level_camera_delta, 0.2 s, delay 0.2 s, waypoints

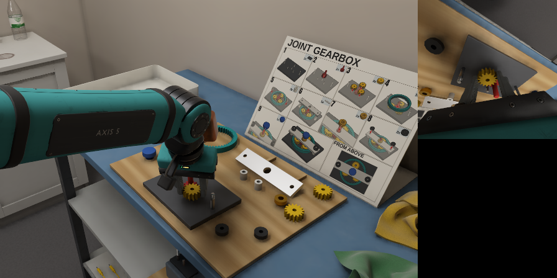R -39 536 686, 5 96 29, -99 0 17, 40. Camera 591, 0 51 86, 100 1 0

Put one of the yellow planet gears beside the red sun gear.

R500506501501500499491
